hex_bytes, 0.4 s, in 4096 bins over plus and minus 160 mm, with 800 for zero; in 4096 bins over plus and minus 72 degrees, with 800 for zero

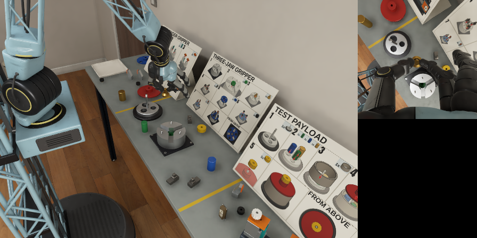R -54 589 991, 5 91 42, 100 -1 -9, 10, tips 0 -19 175, 30 94 176, 0 14 177, -30 95 176. Camera 784, 0 61 79, 100 0 0

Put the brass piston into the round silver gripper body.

4F56EC6B27B67F88A5FFF800800800800800800800800800800800800
